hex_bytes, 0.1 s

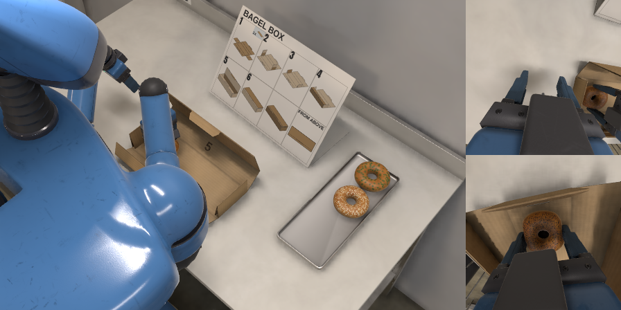R -204 1325 1008, 0 100 1, 69 -1 73, 73. L -313 1248 1180, 30 92 23, 72 -6 -69, 60. Base. Camera 1356, 0 81 59, 100 0 0

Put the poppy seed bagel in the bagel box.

7FF80081C8008008003BF8008008008008008005C1800800800
